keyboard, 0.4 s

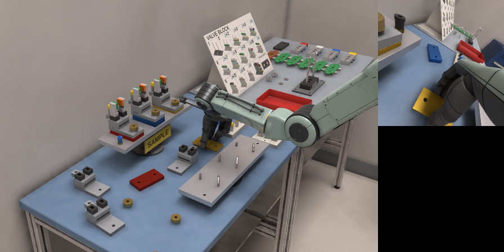R 88 884 1454, -12 99 5, 55 3 83, 46, tips 17 -9 148, 29 56 142, 7 58 143, -12 37 94. Base. Camera 1763, 0 50 87, 100 0 0

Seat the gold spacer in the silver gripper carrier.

> r13 x14
